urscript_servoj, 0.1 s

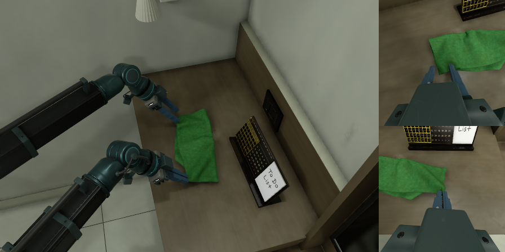R joints 2 75 75 -29 -64 55, 703 -292 837, 42 -44 -79, -75 -66 -4, 2. L joints -14 198 202 25 -65 -47, 904 -138 830, 32 -48 -82, -83 -56 1, 36. Torso joints 537. Camera 309 -543 1706, 52 31 -80, 50 -86 0
servoj([0.0285, 0.075, 0.075, -0.4997, -1.1184, 0.9575]) # right
rq_move(248) # right
servoj([-0.2450, 0.198, 0.202, 0.4404, -1.1319, -0.8253]) # left
rq_move(139) # left
set_torso([0.537])

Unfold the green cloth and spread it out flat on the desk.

rq_move(255) # right
servoj([-0.2472, 0.198, 0.202, 0.4354, -1.1282, -0.8139]) # left
rq_move(232) # left
